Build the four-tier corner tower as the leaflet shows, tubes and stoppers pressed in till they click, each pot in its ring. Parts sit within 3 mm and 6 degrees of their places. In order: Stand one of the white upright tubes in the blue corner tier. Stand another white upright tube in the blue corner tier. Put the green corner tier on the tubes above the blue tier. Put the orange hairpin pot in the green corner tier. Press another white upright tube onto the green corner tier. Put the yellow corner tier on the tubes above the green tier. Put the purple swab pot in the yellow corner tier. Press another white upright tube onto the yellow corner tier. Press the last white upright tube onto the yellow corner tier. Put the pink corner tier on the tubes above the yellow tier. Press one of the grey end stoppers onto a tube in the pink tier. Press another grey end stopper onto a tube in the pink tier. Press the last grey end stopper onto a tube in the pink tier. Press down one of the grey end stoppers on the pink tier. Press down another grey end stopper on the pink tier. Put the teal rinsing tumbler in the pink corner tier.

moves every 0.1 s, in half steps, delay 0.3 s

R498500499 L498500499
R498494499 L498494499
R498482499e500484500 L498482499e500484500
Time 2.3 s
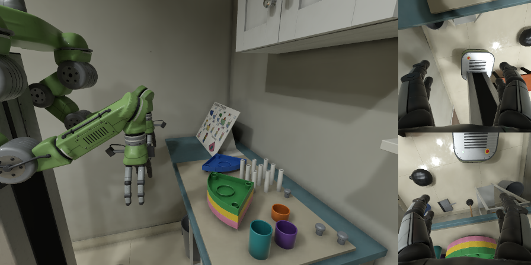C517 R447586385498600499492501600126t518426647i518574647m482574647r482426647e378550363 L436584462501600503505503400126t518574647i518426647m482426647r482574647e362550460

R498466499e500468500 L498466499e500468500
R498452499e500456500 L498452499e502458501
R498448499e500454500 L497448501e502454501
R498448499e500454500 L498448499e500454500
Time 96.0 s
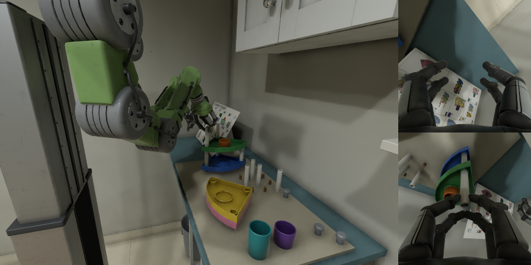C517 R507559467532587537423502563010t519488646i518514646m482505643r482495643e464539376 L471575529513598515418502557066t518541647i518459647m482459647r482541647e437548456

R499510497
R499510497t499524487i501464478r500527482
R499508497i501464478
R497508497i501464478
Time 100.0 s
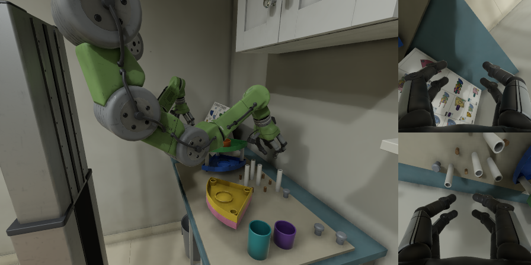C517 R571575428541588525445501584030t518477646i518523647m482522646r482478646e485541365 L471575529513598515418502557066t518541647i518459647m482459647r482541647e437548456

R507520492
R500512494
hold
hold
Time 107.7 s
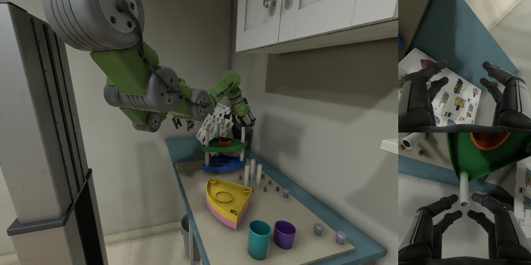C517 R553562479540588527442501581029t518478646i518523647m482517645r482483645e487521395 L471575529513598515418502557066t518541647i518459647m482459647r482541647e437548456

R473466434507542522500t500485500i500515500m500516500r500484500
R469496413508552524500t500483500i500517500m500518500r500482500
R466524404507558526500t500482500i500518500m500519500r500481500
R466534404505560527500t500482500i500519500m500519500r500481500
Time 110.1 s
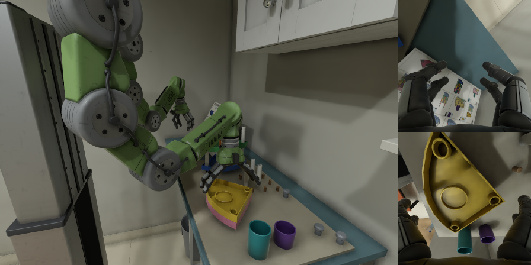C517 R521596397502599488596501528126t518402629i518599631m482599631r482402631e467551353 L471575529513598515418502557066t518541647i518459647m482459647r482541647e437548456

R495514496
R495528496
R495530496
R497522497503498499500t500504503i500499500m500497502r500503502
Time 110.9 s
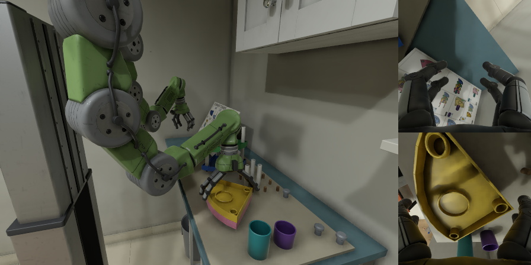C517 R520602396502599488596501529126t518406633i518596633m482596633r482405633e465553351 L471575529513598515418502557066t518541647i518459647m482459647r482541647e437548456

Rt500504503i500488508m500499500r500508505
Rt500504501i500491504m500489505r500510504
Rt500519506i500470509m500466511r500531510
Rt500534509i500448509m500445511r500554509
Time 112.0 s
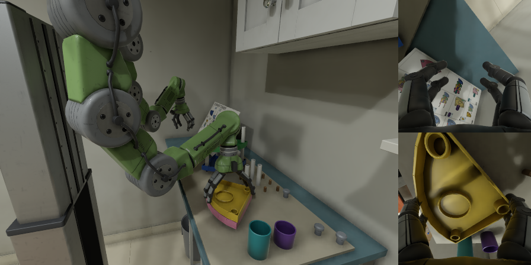C517 R520603396502599488596501529126t519419641i518582641m482583640r482419641e466553351 L471575529513598515418502557066t518541647i518459647m482459647r482541647e437548456

R497454520500480500500
R497446542500468500500
R496442561500458500500
R499436577500452500500e522452549
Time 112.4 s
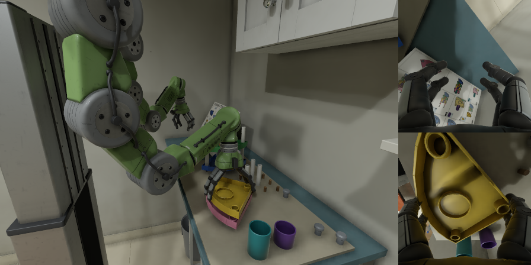C517 R520597398503599488594501533126t519419641i518582641m482583640r482419641e466551353 L471575529513598515418502557066t518541647i518459647m482459647r482541647e437548456

R500430585500448500500e524442556
R503428589500446500500e524438560
R505432589502444501500e524440562
R506432592502444501500
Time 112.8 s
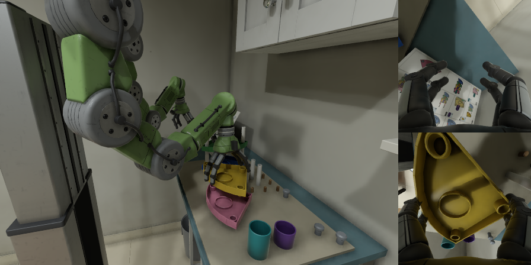C517 R520587409506599489582501557126t519419641i518582641m482583640r482419641e470545360 L471575529513598515418502557066t518541647i518459647m482459647r482541647e437548456

R505432589502446501500
R503430589503446499500
R500432585503444499500
R502438586502444501500t499537508i500444507
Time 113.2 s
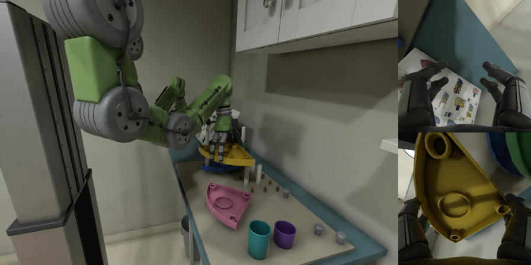C517 R522573428509599492554502584126t519419641i518582641m482583640r482419641e475532373 L471575529513598515418502557066t518541647i518459647m482459647r482541647e437547456

R503444589502444501500
R503452595503446499500
R500462596503446499500
R503476589503454499500
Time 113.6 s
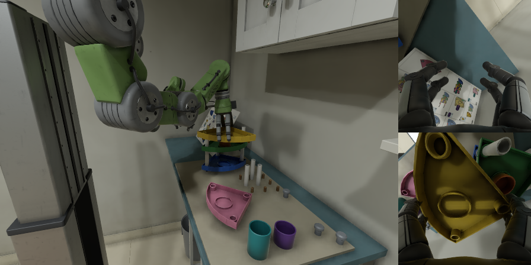C517 R524558450511599497511502599126t519419641i518582641m482583640r482419642e480517390 L471575529513598515418502557066t518541647i518459647m482459647r482541647e437547456

R504492574504464500500
R502508552504480500500
R498516529
R498516510
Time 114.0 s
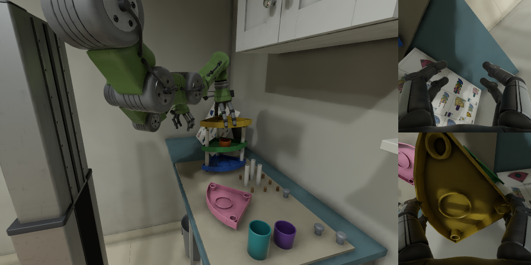C517 R525552468512599500479503598126t519420641i518582641m482583640r482419642e483508401 L471575529513598515418502557066t518541647i518459647m482459647r482541647e437547456

R500510500i501445508m501439508
R500504496
hold
hold
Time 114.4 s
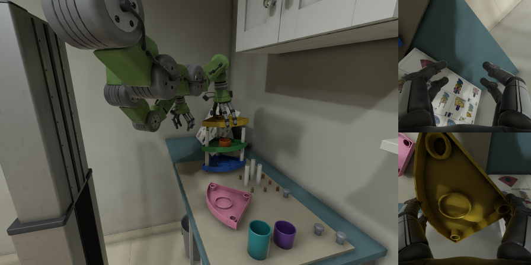C517 R525554477512599502470502595126t519420641i518582641m482583640r482419642e484504406 L471575529513598515418502557066t518541647i518459647m482459647r482541647e437547456

hold
hold
hold
R498498495
hold
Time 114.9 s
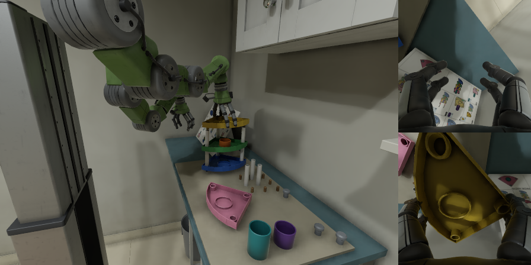C517 R526555477512599503470501595126t519420641i518582641m482583640r482419642e484504405 L471575529513598515418502557066t518541647i518459647m482459647r482541647e437547456

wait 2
R496496494
R495494492
R495494492501500498500
R496498494
R497504497t499538508i501446508m501439508r501558507
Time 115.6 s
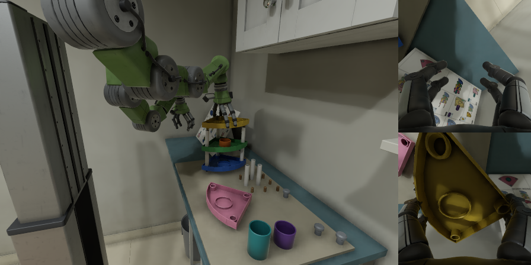C517 R525555476512599503470501595126t519420641i518582641m482583640r482419642e483505405 L471575529513598515418502557066t518541647i518459647m482459647r482541647e437547456

R497506497
R499506497
R499508497
R499506497
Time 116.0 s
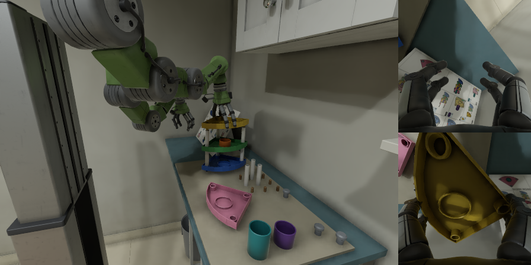C517 R525556476513599503470501595126t518420642i518582641m482583640r482419642e483506405 L471575529513598515418502557066t518541647i518459647m482459647r482541647e437547456

R497508497
R495504496
hold
hold
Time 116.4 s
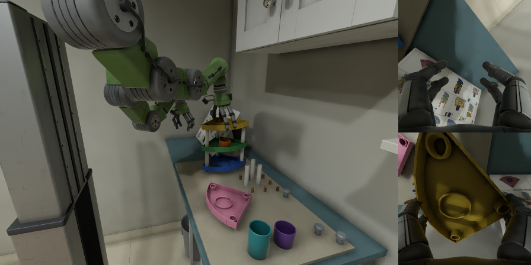C517 R525558476512599503470501595126t518420642i518582641m482583640r482419642e483507405 L471575529513598515418502557066t518541647i518459647m482459647r482541647e437547456

hold
R500500496t500519506i500473508m500469509r500529508
Rt501500500i500500501m500500501r500500501
Rt500499500i500501500m500501500r500499500
Rt500499499i500501499m500501499r500499499
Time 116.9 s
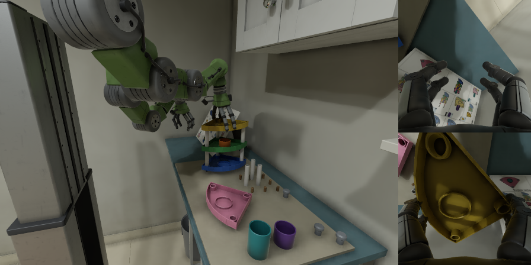C517 R525558476513599503470501595126t518419641i518582641m482583640r482419641e483507404 L471575529513598515418502557066t518541647i518459647m482459647r482541647e437547456

Rt499499499i500500499m500500499r500500499
Rt500498498i500501498m500501498r500499498
Rt500489492i500509494m500509494r500490494
R497494497t500488491i500514491m500514491r500485490
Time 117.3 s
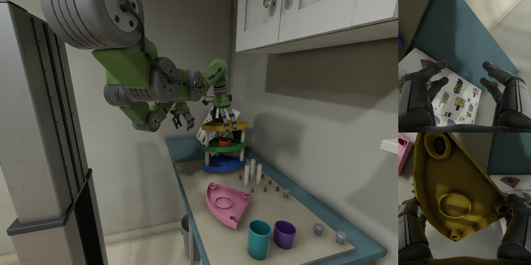C517 R525559476513599503470501595126t519417640i518585639m482587638r482416640e483507404 L471575529513598515418502557066t518541647i518459647m482459647r482541647e437547456

R498478495t500492495i500510494m500511494r500489494
R497460490500502500500t500498499i500503498m500503498r500497498
R502452467500504500500i500498501m500498501r500501501
R505452440500506500500t500503503i500497502r500503502
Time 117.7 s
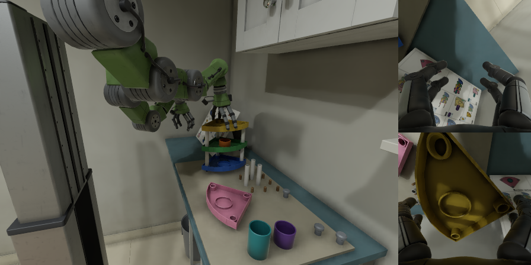C517 R525557476513599503470501595126t519405632i518596633m482597632r482405633e483507404 L471575529513598515418502557066t518541647i518459647m482459647r482541647e437547456

R514464411500508500500t500508506i500492505m500493504r500508505
R521476394498510499500t500511509i500488509m500488508r500512508
R522494384498510499500t500511508i500489507m500488508r500511507
R525506383496510499500t500511507i500488508m500488508r500511507
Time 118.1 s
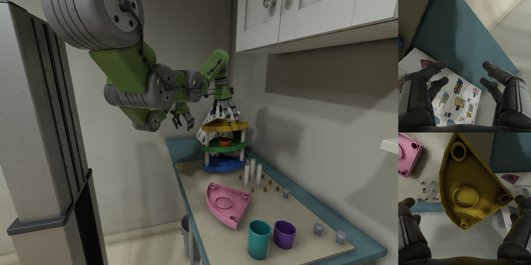C517 R526549469513599504473500596126t519407634i518594634m482595633r482406634e483508401 L471575529513598515418502557066t518541647i518459647m482459647r482541647e437547456

R528516387496508499500t500510506i500486507m500489508r500512507
R530518392496510499500t500509504i500488505m500489506r500511506
R530524392498510499500t500507502i500488502m500487503r500511503
R531528390498510499500t500506500i500489500m500485501r500511501e491524433
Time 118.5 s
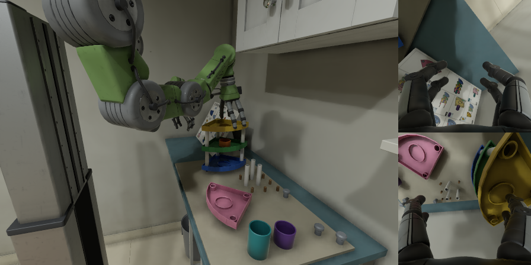C517 R531548443515599503480500598126t519423645i518578644m482580643r482421644e481517382 L471575528513598515418502557066t518541647i518459647m482459647r482541647e437547456

R529534389496510500500t500504500i500488500m500488500r500512500
R530538392496510499500t500504500i500488500m500489500r500511500
R531544394498508499500t500507500i500488500m500489500r500511500
R534546399498508499500t500509500i500488500m500489500r500511500
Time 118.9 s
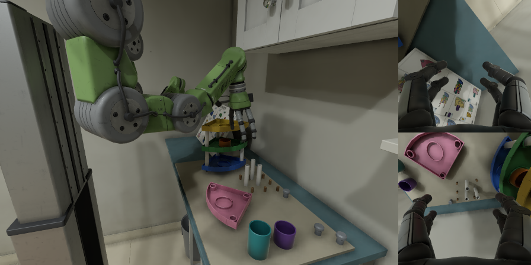C517 R537553424515599502486500599117t519431647i518564647m482565647r482434647e480522371 L471575529513598515418502557066t518541647i518459647m482459647r482541647e437547456

R532546399498510499500t500510500i500488500m500489500r500511500
R531546396499510497500t500509500i500490500m500488500r500511500
R528546397499510497500t500509500i500495500m500495500r500510500
R525550398499510497500t500509500i500496500m500495500r500505500
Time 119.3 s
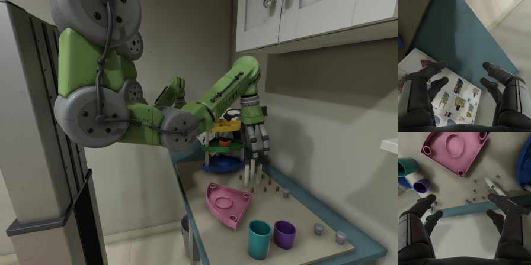C517 R544563400516599500493501600090t519442647i518548647m482550647r482449647e476531356 L471575529513598515418502557066t518541647i518459647m482459647r482541647e437547456

R523552404499508497500t500510500i500498500m500497500r500503500
R522558408499508497500t500499500i500498500m500498500r500502500
R521562412499510497500t500507499i500484498m500484498r500517498
R518566413499510497500t500501500i500499500m500499500r500501500
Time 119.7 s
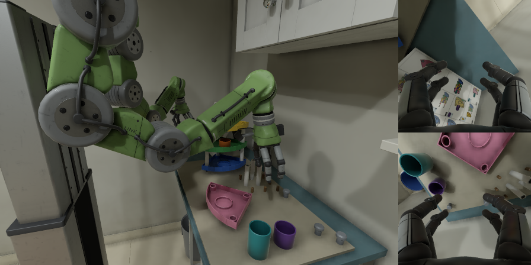C517 R549572382517599499499501600074t519452647i518542647m482543647r482458647e473536349 L471575529513598515418502557066t518541647i518459647m482459647r482541647e437547456

R512562428499508497500t500504499i500503500
R506554445499506497500t500502500
R503544465
R501536481
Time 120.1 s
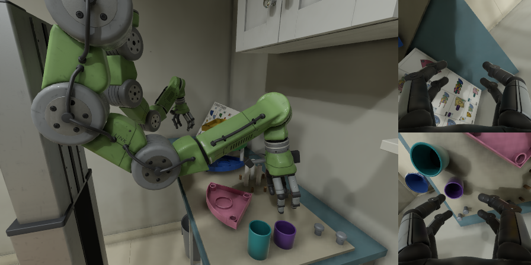C517 R554587362518598498505501600065t519456647i518537646m482538647r482463647e469544342 L471575528513598515418502557066t518541647i518459647m482459647r482541647e437547456

R500524494
R500514500
hold
hold
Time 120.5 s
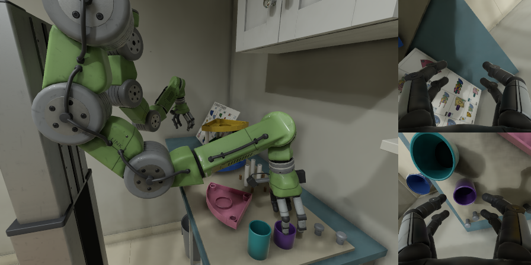C517 R554594357519598497507501600066t519459647i518541646m482541647r482460647e467546341 L471575528513598515418502557066t518541647i518459647m482459647r482541647e437547456

R499500497
hold
R499502497
R499514497
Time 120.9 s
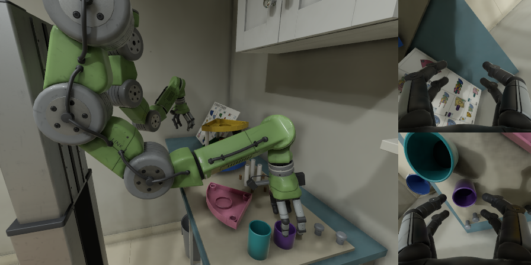C517 R555595358519598497507502600066t519459647i518541646m482541647r482459647e467546341 L471575529513598515418502557066t518541647i518459647m482459647r482541647e437547456

R499530497
R499540497
R500540496
R498530495
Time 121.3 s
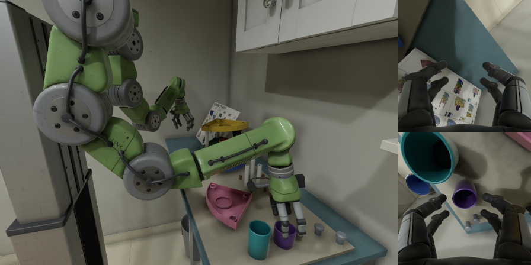C517 R555598357519598497507502600066t519459647i518541646m482541647r482459647e467547341 L471575528513598515418502557066t518541647i518459647m482459647r482541647e437547456

R497520497t500503500i500497500m500497500r500503500
R496512499t500509500i500492500m500492500r500508500
R498508499t500512500i500488500m500488500r500512500
Rt500508500i500492500m500493500r500507500
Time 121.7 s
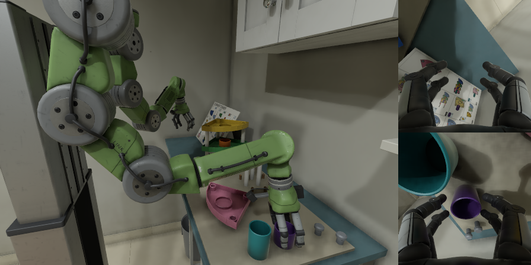C517 R555605357519598497507502600066t519459647i518541646m482541647r482460647e466548341 L471575528513598515418502557066t518541647i518459647m482459647r482541647e437547456

Rt500505499i500492499m500492499r500508499
Rt500511497i500484496m500484496r500516496
Rt500517495i500476493m500476492r500524492
Ri500477493m500478493r500523493
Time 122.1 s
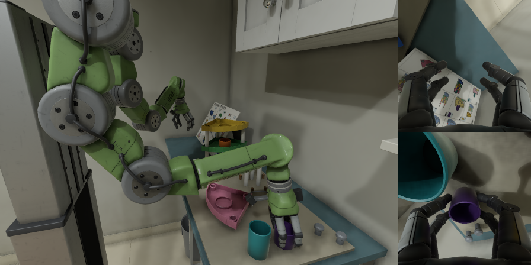C517 R555606357519598497507502600044t519470647i518531646m482530647r482470647e466549341 L471575528513598515418502557066t518541647i518459647m482459647r482541647e437547456

R499496497
R498492499
R497484503
R497474507500498500500
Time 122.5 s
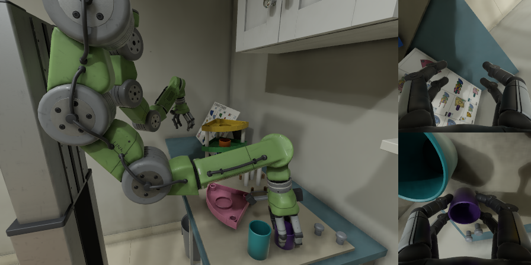C517 R555606357519598497507502600039t519472646i518528646m482527646r482473646e466549341 L471575528513598515418502557066t518541647i518459647m482459647r482541647e437547456

R494464521500494500500
R488458538500492500500
R482450559500490500500e504482512
R479448578502488501500e509478516
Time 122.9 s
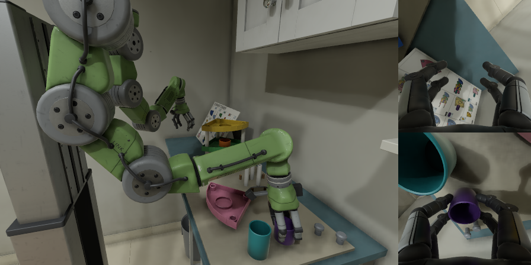C517 R554602358519598497506502600039t519472646i518528646m482527646r482473646e466548341 L471575528513598515418502557066t518541647i518459647m482459647r482541647e437547456

R477446590502488501500
R476448591500488500500
R475444589500486500500
R472442590502486501500
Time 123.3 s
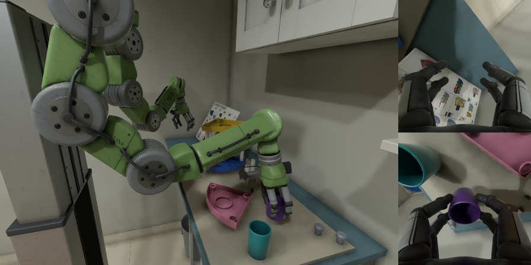C517 R550591375519598499497501600039t519472646i518528646m482527646r482473646e467544344 L471575528513598515418502557066t518541647i518459647m482459647r482541647e437547456

R474440591502488501500
R477440590501488503500
R477436590501486503500
R476436587502486501500
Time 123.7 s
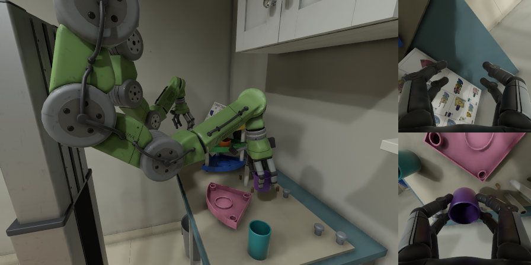C517 R546581392520598501489502599039t519472646i518528646m482527646r482473646e470541349 L471575529513598515418502557066t518541647i518459647m482459647r482541647e437547456

R474436586502488501500
R473438584500488500500
R475434583500488500500
R476432585502486501500
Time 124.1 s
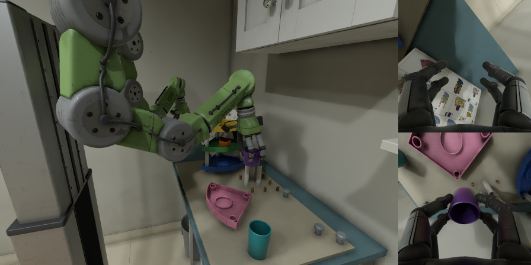C517 R541567413519598503479501598039t519472646i518528646m482527646r482473646e476533361 L471575529513598515418502557066t518541647i518459647m482459647r482541647e437547456

R478434588502486501500
R479440588503488499500
R479446588503488499500
R479450590502488501500
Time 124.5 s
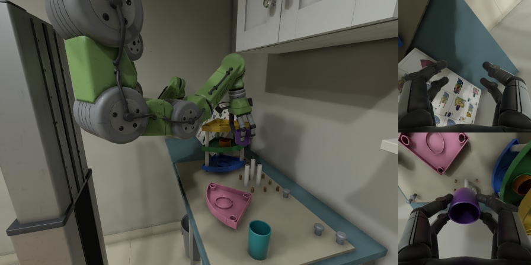C517 R537555430518598504471502596039t519472646i518528646m482527646r482473646e479526370 L471575529513598515418502557066t518541647i518459647m482459647r482541647e437547456

R475460595502488501500e509446567
R472476603503488499500
R470496598503490499500
R471512583503492499500
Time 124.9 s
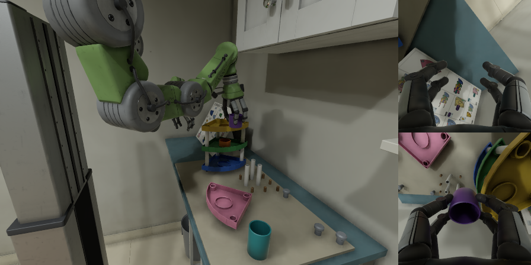C517 R533544450518598505463502593039t519472646i518528646m482527646r482473646e482515384 L471575529513598515418502557066t518541647i518459647m482459647r482541647e437547456

R476524557503494499500
R486530527
R494528504
R497520497
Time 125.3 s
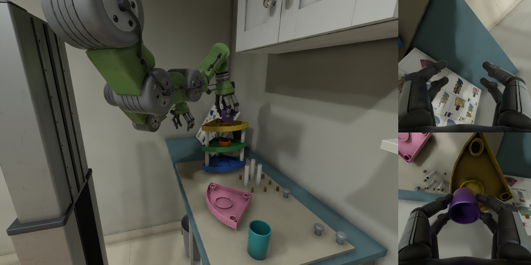C517 R527544469517598506457502590039t519473646i518528646m482527646r482473646e482507398 L471575529513598515418502557066t518541647i518459647m482459647r482541647e437547456

R500510496
hold
hold
hold
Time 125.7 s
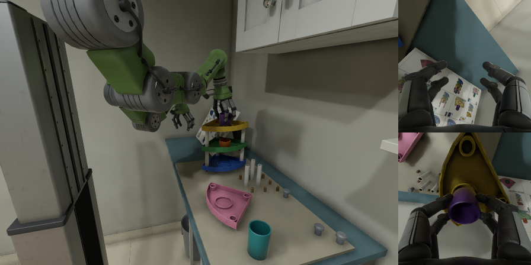C517 R526549472518598507456501590039t519473646i518528646m482527646r482473646e481509400 L471575528513598515418502557066t518541647i518459647m482459647r482541647e437547456

R497500497
R498504495499500502500
R500506496
R499508497499500502500
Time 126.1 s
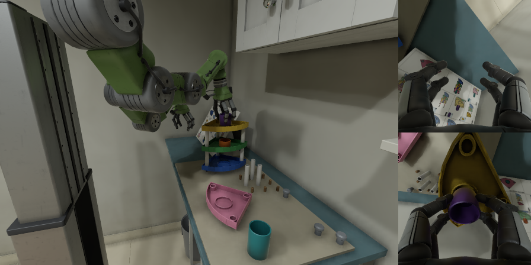C517 R526550472518598507456501590039t519473646i518528646m482527646r482473646e481509399 L471575529513598515418502557066t518541647i518459647m482459647r482541647e437547456

R499508497
R499508497
R499506497
Ri501478493m501480494r501521493
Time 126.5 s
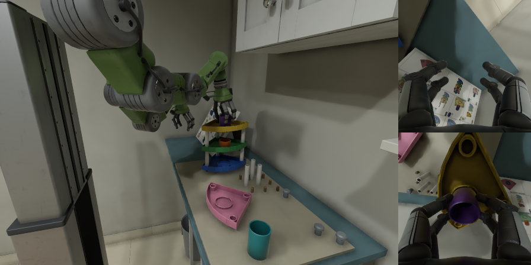C517 R526551472516598506456501590039t519473646i518528646m482527646r482473646e482510400 L471575529513598515418502557066t518541647i518459647m482459647r482541647e437547456

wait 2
R500500496t500508498i500489497m500490497r500511497
R500502496t500500501i500499500m500499500r500501500
Rt500499500i500501500m500501500r500499500
R499500497t500498500i500501500m500501500r500499500
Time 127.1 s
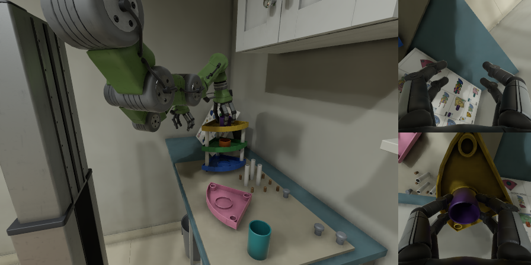C517 R526553472517598507456501590039t519472646i518528646m482527646r482473646e482510399 L471575529513598515418502557066t518541647i518459647m482459647r482541647e437547456

Rt500498499i500502500m500502500r500498500
Rt500498500i500502500m500502500r500498500
Rt500491500i500509500m500510500r500491500
R497494497t499490500i500510500m500511500r500489500
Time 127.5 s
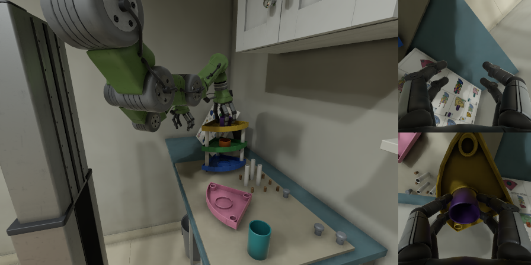C517 R527553472516598506456501590044t519470646i518530646m482529646r482470646e482510400 L471575529513598515418502557066t518541647i518459647m482459647r482541647e437547456

R499478497t499492500
R500458496t499504500i500496500m500496500r500504500
R508436486503498497500t500512501i500488501m500488501r500512501
R516432468504496495500t500512500r500512500
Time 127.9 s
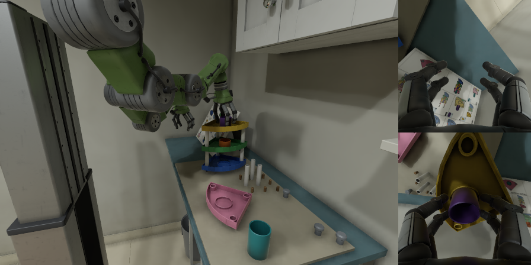C517 R527552472516598506456501590063t518460646i518539646m482539646r482461646e482510400 L471575529513598515418502557066t518541647i518459647m482459647r482541647e437547456

R531456439505494491500t500512500i500488500m500488500r500512500
R543492414506494489500t500503499i500495499m500495499r500505499
R550530406506494489500t500508498i500488497m500488497r500512497
R550552414507492488500t500502500i500497500m500498500r500502500
